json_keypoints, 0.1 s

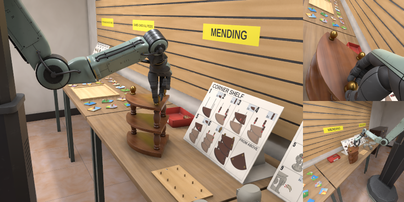R 252 -550 250, 0 0 -100, 91 -42 0, 19, tips 19 37 148, 31 75 150, 8 76 149, -13 51 67. Base. Camera -854 -305 576, 94 -19 -29, -20 -98 0
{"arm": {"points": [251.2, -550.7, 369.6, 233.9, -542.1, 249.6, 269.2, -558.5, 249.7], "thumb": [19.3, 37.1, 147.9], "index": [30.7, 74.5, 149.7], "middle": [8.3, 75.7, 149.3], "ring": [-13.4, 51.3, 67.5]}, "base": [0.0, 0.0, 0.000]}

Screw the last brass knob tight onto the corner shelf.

{"arm": {"points": [251.4, -549.8, 369.5, 241.9, -542.9, 249.5, 261.6, -556.1, 249.5], "thumb": [22.2, 57.1, 141.8], "index": [28.8, 63.6, 146.6], "middle": [8.1, 66.8, 146.2], "ring": [-13.4, 50.5, 68.1]}}
